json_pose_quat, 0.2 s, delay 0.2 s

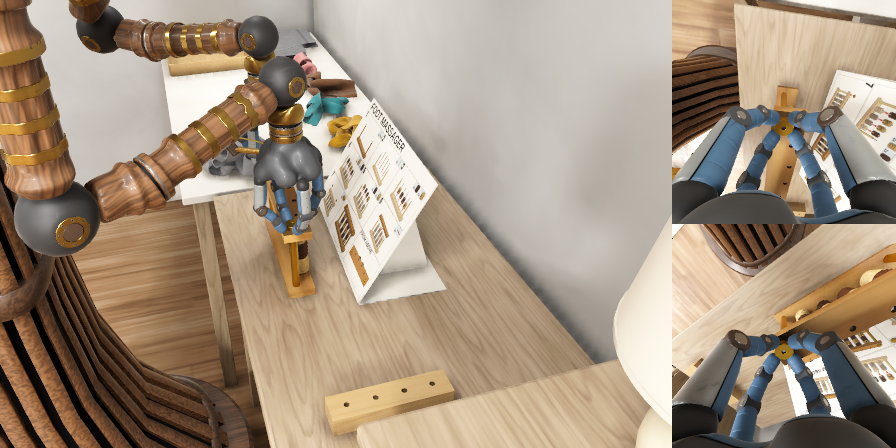R 432 -61 179, 0 0 -100, 97 23 0, 24, tips 0 -22 179, 22 0 180, 0 21 179, -22 0 179. L 435 199 179, 0 0 -100, 61 79 0, 24, tips 0 22 179, 22 0 178, 0 -22 178, -22 0 179. Base. Camera 256 -1028 836, 22 80 -56, 96 -27 -2
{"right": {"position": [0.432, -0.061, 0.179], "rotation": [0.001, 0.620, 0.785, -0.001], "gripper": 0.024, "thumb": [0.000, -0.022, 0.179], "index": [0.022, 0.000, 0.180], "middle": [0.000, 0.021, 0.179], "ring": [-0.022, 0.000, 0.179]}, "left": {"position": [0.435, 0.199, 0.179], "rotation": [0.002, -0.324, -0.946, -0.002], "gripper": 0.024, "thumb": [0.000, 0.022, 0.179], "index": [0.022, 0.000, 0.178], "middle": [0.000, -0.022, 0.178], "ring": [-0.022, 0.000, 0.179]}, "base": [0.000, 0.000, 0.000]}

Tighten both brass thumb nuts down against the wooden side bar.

{"right": {"position": [0.432, -0.060, 0.180], "rotation": [0.002, 0.619, 0.785, 0.000], "gripper": 0.009, "thumb": [0.000, -0.013, 0.175], "index": [0.009, 0.000, 0.173], "middle": [0.001, 0.009, 0.173], "ring": [-0.009, 0.000, 0.173]}, "left": {"position": [0.435, 0.199, 0.186], "rotation": [0.002, -0.303, -0.953, -0.001], "gripper": 0.029, "thumb": [0.000, 0.024, 0.179], "index": [0.025, 0.001, 0.179], "middle": [0.000, -0.025, 0.178], "ring": [-0.024, 0.000, 0.179]}}
